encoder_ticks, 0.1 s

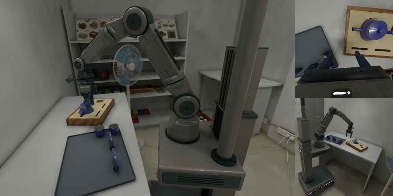R joints -1 25 -16 101 8 54 -30, 550 -94 912, 0 0 -100, 22 -98 0, 74. Torso joints 431. Base. Camera 164 627 1244, 9 -93 -36, -100 -9 -1
2034,2336,1870,3201,2141,2667,1703,74,431,0,0,2048

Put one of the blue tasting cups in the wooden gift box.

1975,2295,1863,3295,2141,2618,1814,74,431,0,0,2048
